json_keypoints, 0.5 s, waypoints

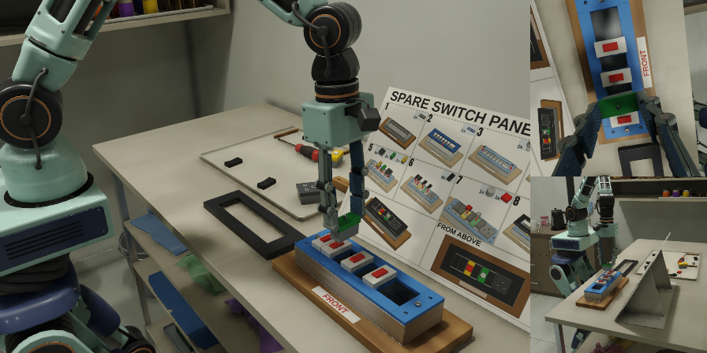R 395 -366 150, 1 -10 -100, -100 -7 0, 49. Base. Camera -73 -866 545, 49 76 -44, 82 -56 -6
{"arm": {"points": [394.5, -354.0, 269.6, 429.5, -363.4, 150.1, 361.0, -367.9, 150.1]}, "base": [0.0, 0.0, 0.000]}

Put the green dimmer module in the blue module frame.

{"arm": {"points": [394.2, -407.5, 246.7, 425.2, -420.1, 127.4, 363.4, -419.7, 127.3]}, "base": [0.1, -0.6, 0.000]}
